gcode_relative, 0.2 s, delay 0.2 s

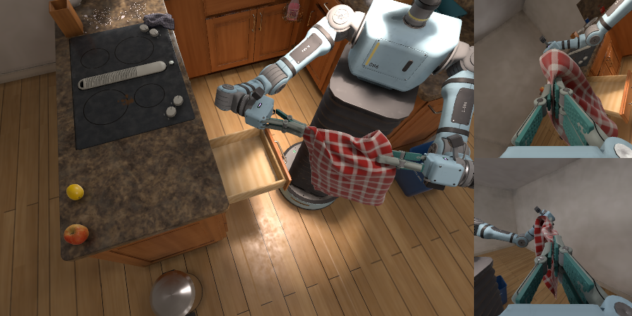R 507 -182 1379, 5 100 6, 100 -5 -1, 2. L 503 42 1387, 12 -97 -21, -76 5 -65, 3. Camera 923 -159 1970, -39 -20 -90, -45 89 0

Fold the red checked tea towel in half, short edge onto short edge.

T1 G91 G1 X0.6 Y0.9 Z9.9 A-3.4 B0.3 C-0.4 S0.0
T2 G91 G1 X0.0 Y0.4 Z-5.0 A-1.7 B4.1 C0.8 S0.0
